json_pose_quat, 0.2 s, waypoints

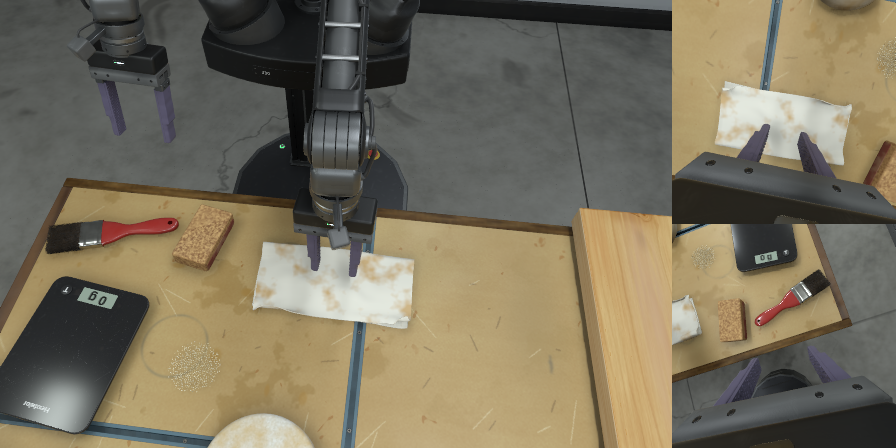R 482 -214 1016, 26 -1 -97, -9 -100 -2, 80. L 660 132 944, 8 0 -100, -6 -100 0, 49. Camera 1075 187 1679, -55 -7 -83, -12 99 0
{"right": {"position": [0.482, -0.214, 1.016], "rotation": [0.002, -0.990, 0.044, -0.132], "gripper": 0.080}, "left": {"position": [0.660, 0.132, 0.944], "rotation": [0.001, 0.999, -0.031, 0.039], "gripper": 0.049}}

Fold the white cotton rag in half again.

{"right": {"position": [0.476, -0.220, 1.018], "rotation": [-0.004, -0.991, 0.027, -0.132]}, "left": {"position": [0.660, 0.130, 0.944], "rotation": [0.002, 0.999, -0.012, 0.036]}}
